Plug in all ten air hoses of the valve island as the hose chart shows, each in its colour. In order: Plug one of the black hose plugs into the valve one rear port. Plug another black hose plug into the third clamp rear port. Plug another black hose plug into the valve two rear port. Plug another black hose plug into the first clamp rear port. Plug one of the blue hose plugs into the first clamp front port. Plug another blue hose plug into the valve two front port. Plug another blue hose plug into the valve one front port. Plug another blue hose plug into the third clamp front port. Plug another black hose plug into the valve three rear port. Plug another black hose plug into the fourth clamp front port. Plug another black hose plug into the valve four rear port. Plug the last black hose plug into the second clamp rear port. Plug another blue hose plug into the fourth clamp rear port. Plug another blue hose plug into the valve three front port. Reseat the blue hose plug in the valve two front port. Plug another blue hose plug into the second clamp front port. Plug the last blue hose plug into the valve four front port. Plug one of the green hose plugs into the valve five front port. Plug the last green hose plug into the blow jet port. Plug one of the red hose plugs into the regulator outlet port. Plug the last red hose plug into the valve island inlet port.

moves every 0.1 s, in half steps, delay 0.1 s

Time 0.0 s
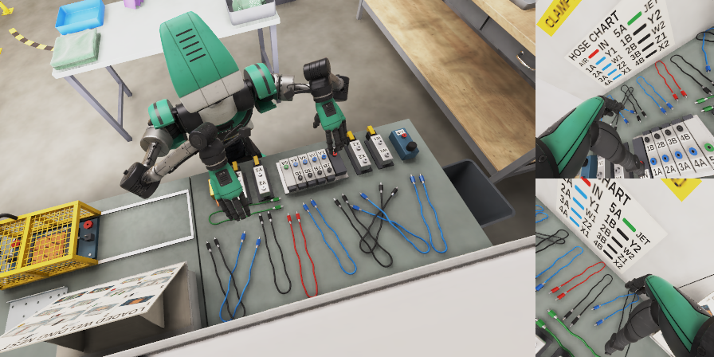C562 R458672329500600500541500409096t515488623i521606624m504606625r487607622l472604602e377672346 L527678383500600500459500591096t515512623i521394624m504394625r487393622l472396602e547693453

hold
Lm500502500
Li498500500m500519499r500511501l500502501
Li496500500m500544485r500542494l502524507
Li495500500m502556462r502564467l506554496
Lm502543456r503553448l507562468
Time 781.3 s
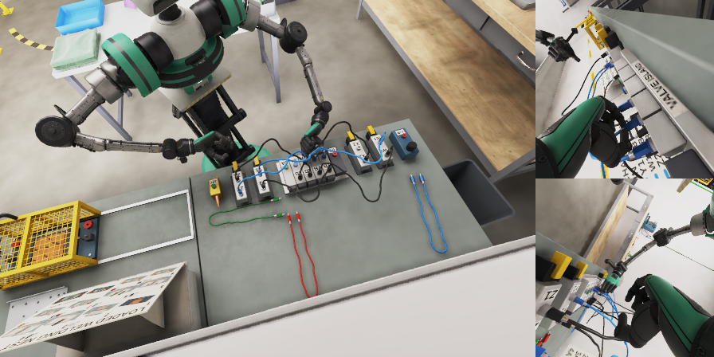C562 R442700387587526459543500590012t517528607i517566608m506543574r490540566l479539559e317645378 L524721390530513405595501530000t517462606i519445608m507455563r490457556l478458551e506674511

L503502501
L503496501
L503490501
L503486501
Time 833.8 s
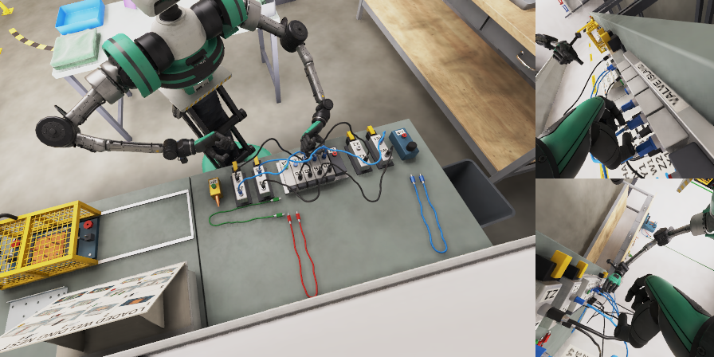C562 R442700387587526459543500590012t517528607i517566608m506543574r490540566l479539559e317645378 L524720393527515405596499527007t518469607i518439608m506457573r490460566l479461559e507673515

L492480530t499498499m500500502
L490476534t499497499
L489472537
L489468537
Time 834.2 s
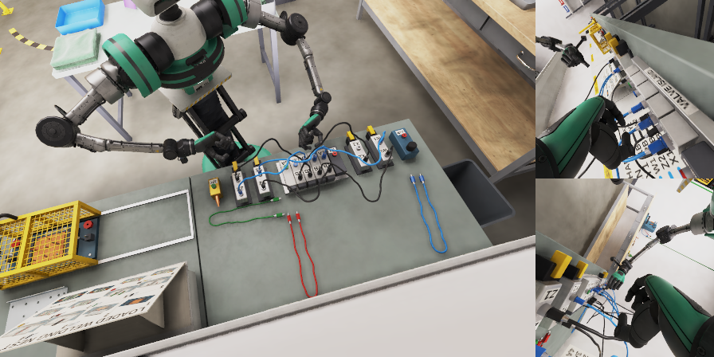C562 R442700387587526459543500590012t517528607i517566608m506543574r490540566l479539559e317645378 L522716399527515405596499527004t517467606i518440608m506457574r490460566l479461559e507671520

L491470533
L493482522
hold
hold
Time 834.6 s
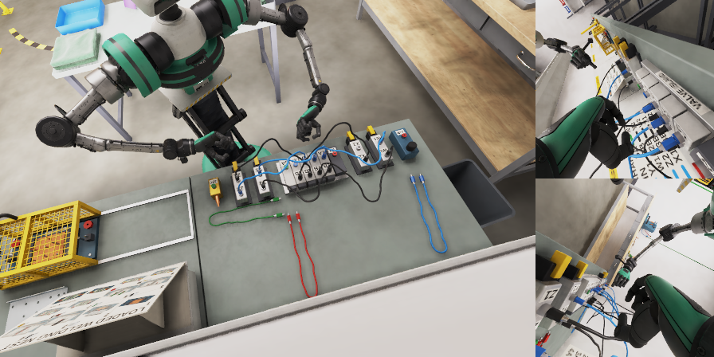C562 R442700387587526459543500590012t517528607i517566608m506543574r490540566l479539559e317645378 L520711405527515405596499527004t517467606i518440608m506457574r490460566l479461559e508667528

hold
hold
R498500487501504504500 L500492500502494503500t500504500i499496500
R496502473502508510500 L498486501505486507500t500505500i499495500
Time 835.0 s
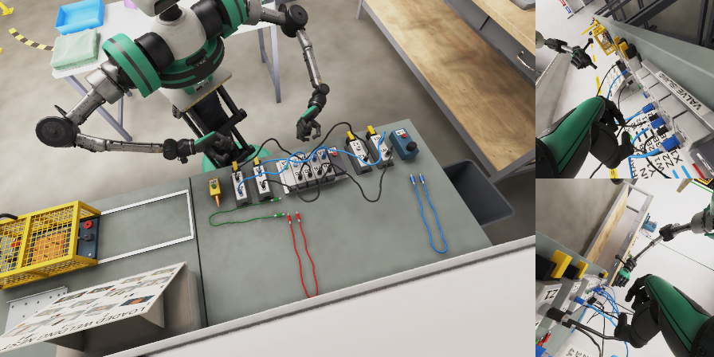C562 R442700386587527458543500590012t517528607i517566608m506543574r490540566l479539559e317645378 L520711404528515405596500528004t517467606i518439608m506457574r490460566l479461559e508667529

R495502457501514516500 L494478502506476513500
R493500449502516520500 L491474501507470514500
R490498444503518522500 L491470501510468515500i500499500
R489496442503520522500 L492468503510468515500
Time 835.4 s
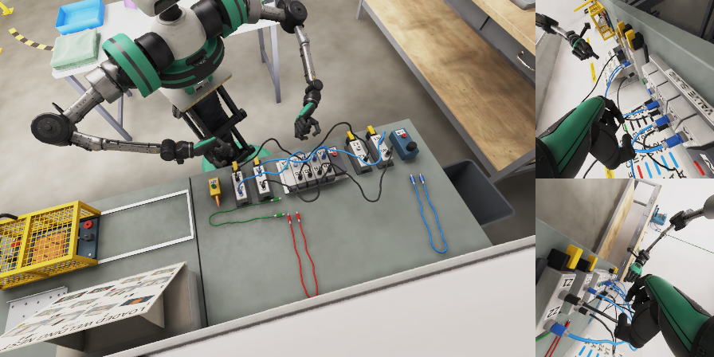C562 R441700377578538450552505585012t517528607i517566608m506543574r490540566l479539559e317640377 L520706405543523413589506546011t517471606i517435608m506457574r490460566l479461559e507665534

R490494446508520521500 L492470503509468516500
R491490448508522519500 L491470501509468516500
R490486451508522519500 L493468500509468516500
R490484454510522518500e497492502 L493466500510468515500
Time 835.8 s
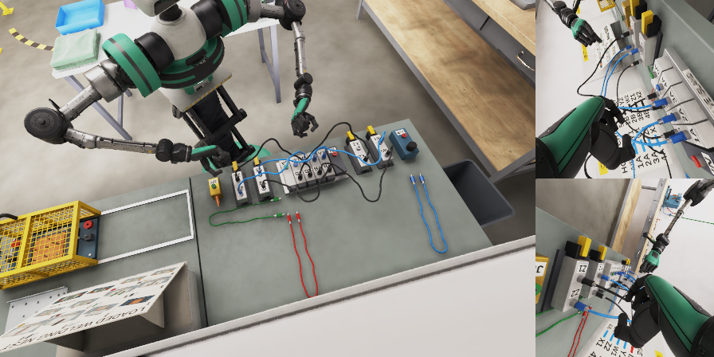C562 R438699366564551442563509577012t517528607i517566608m506543574r490540566l479539559e317636377 L519701406558534426575512565011t517471606i517434608m506457574r490460566l479461559e505665538

R486482459513522518500 L490468500510468515500
R483480461514520517500 L490468500510468515500
R487476468516520516500 L492466498509468516500e491522484
R495472472515520514500 L494466499509466516500
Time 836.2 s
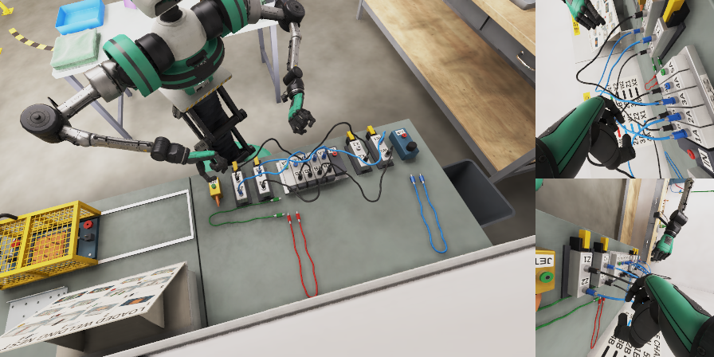C562 R434696358548564440572510569012t517528607i517566608m506543574r490540566l479539559e316634378 L518695406568546443558514580011t517471606i517434608m506457574r490460566l479461559e505668536

R504466478518518512500 L493466497510466515500
R507466483521516510500 L493466497510470515500
R514458485523514508500 L494462499514482520500
R518456490526512509500 L497462502520492525500
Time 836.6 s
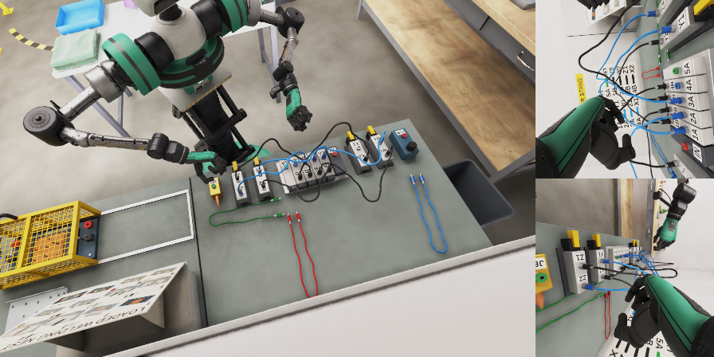C562 R435690354536575445579507561012t517528607i517566608m506543574r490540566l479539559e318638376 L516689406571558461539513591011t517471606i517434608m506457574r490460566l479461559e505670530

R531450503527508508500 L497458502522500528500
R544448511528504505500e555568471 L497458502523504530500
R549450517528500505500 L497456499523504530500
R546452521527498508500 L497456499523502530500
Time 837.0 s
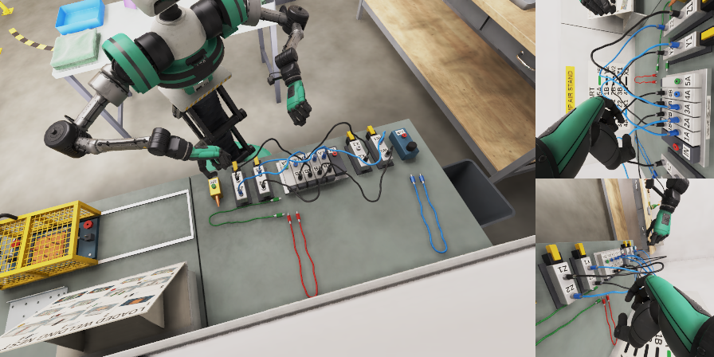C562 R443680356531586459581499559012t517528607i517566608m506543574r490540566l479539559e328651371 L515681407558576471538507592011t517471606i517434608m506457574r490460566l479461559e510664524

R542454529527496511500 L496454501522502531500
R540456533527494511500 L496454501522504531500
R537462535525492512500 L496456501522504531500
R533466533525492515500 L494458499523502530500
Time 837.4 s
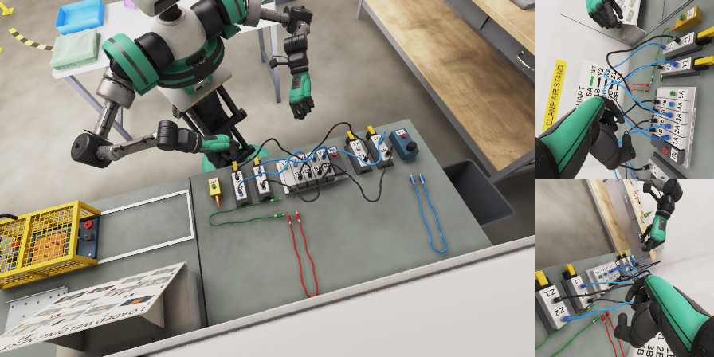C562 R451672363525594477579494561012t517528607i517566608m506543574r490540566l479539559e344658366 L514673408539590482539501592011t517471606i517434608m506457574r490460566l479461559e513659515

R532468532523490516500 L495462496523502530500
R531470530521490517500 L497464495522504528500
R532474532520490518500 L497468495522504528500
R532474532521490520500 L497470495521506530500
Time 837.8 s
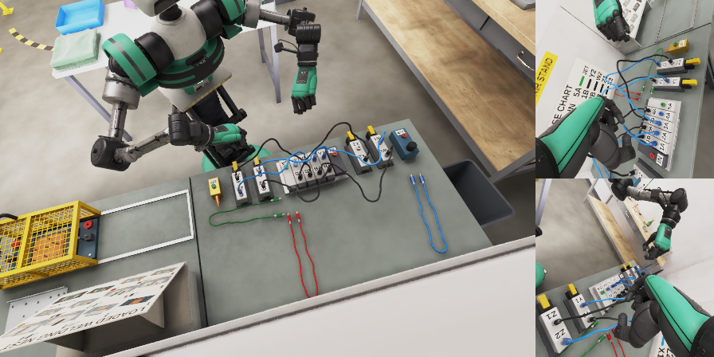C562 R456666370515599493575493566012t517528607i517566608m506543574r490540566l479539559e360658363 L512666408520598496542495591011t517471606i517434608m506457574r490460566l479461559e514655504

R532474532519490521500 L497472495518512526500
R534474532519490521500 L497476495514520524500
R536476534516490520500 L495478493512526524500
R536478534516490520500 L495480493512526524500
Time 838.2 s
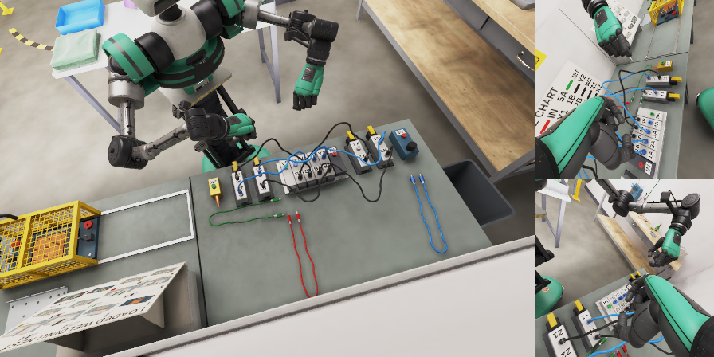C562 R463661377500600507571495570012t517528607i517566608m506543574r490540566l479539559e376655363 L510661407502600506554494584011t517471606i517434608m506457574r490460566l479461559e514652494

R534478535516492523500 L495480493512526524500
R534480535514492524500 L494484492512526524500
R531480534512492521500 L494486492509524520500
R528484529511492516500 L495490493509520516500
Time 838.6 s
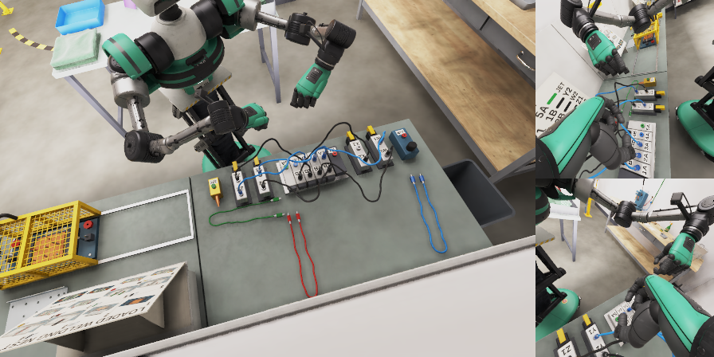C562 R469657385484597517567499574012t517528607i517566608m506543574r490540566l479539559e390651366 L509658406488598514569498572011t517471606i517434608m506457574r490460566l479461559e511648484

R519490521508494511500 L497492495508514511500
R513494515506496508500 L498496497506508508500e496480483
L498496497503504505500
hold
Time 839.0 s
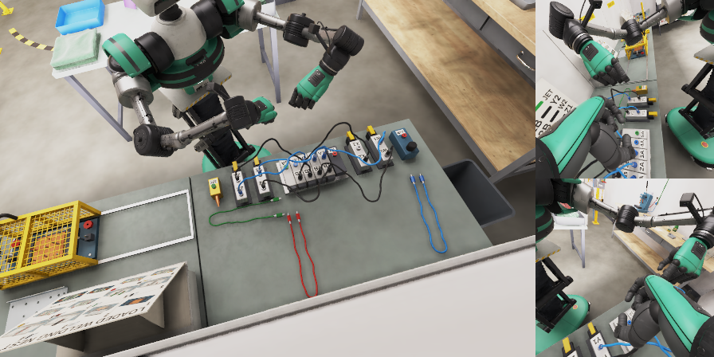C562 R472655388477595520565499576012t517528607i517566608m506543574r490540566l479539559e397649368 L508656405483597519574500567011t517471606i517434608m506457574r490460566l479461559e510644480

R498500501
hold
hold
B500501499
B501505498
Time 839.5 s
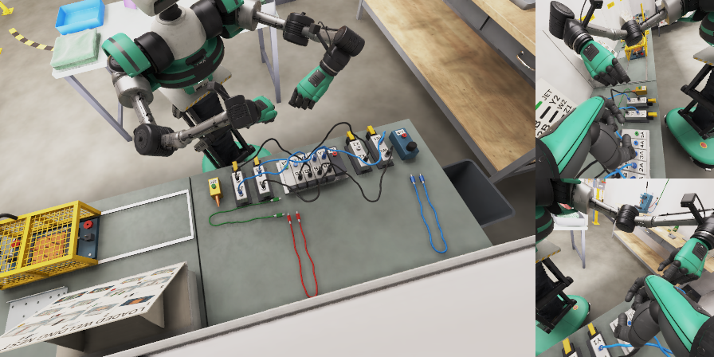C562 R472656388477595520565499576012t517528607i517566608m506543574r490540566l479539559e396649368 L508656405483597519574500567011t517471606i517434608m506457574r490460566l479461559e510644479

B503511495
B505517492
B506522489
B507528487
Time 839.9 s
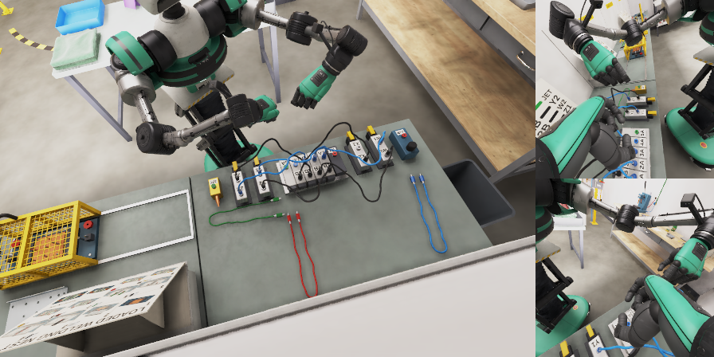C562 R475656390478595521567499575012t517528607i517566608m506543574r490540566l479539559e400649371 L512656406483597520575500566011t517471606i517434608m506457574r490460566l479461559e515644480

B509534484
B511539481
B512544478
B514548476
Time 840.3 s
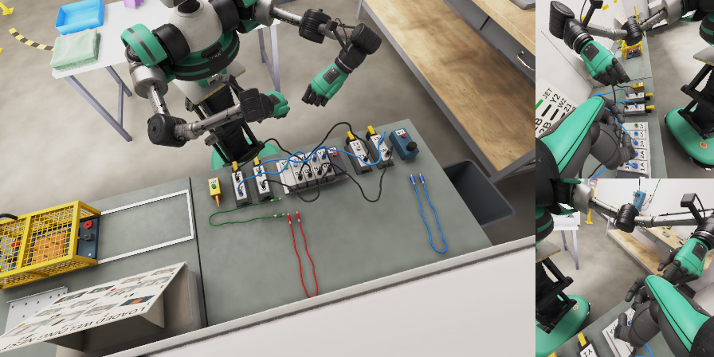C562 R484655394479595522570499571012t517528607i517566608m506543574r490540566l479539559e408649379 L522656408484597521579500562011t517471606i517434608m506457574r490460566l479461559e529644482

L504500502 B515553474
B516557472
B517562470
B519565468
